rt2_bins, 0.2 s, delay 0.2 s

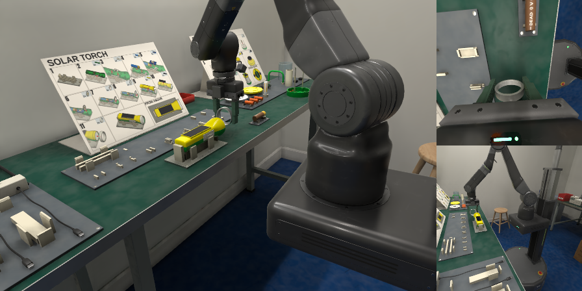R 472 -223 45, 0 0 -100, -100 6 0, 57. Base. Camera -31 561 370, 52 -75 -41, -84 -55 -5

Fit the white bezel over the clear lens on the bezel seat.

0 124 140 126 128 128 128 146 128 128 128
